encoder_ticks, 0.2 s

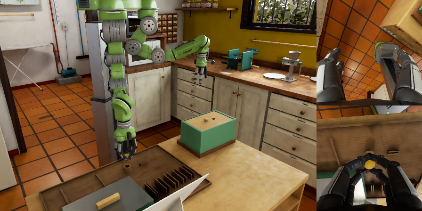R joints 54 -29 48 82 44 -126 -68, 265 -454 97, 0 0 -100, 53 85 0, 0, tips 19 -5 147, 18 8 147, -18 7 147, -18 -6 147. L joints 27 -39 95 56 60 -147 123, 395 354 256, 0 0 -100, 0 -100 0, 126, tips 18 74 147, 18 -74 147, -18 -74 147, -18 74 147. Torso joints 833. Base. Camera 787 -1255 725, -38 85 -38, 92 40 -1
2666,1720,2595,2978,2552,618,1272,0,19,-5,147,18,8,147,-18,7,147,-18,-6,147,2350,1608,3128,2687,2726,372,3448,126,18,74,147,18,-74,147,-18,-74,147,-18,74,147,833,0,0,2048

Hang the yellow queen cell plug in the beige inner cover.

2666,1716,2605,2979,2560,605,1279,0,18,3,143,18,-4,142,-18,-4,142,-18,5,142,2350,1608,3128,2687,2726,372,3448,126,18,74,147,18,-74,147,-18,-74,147,-18,74,147,833,0,0,2048
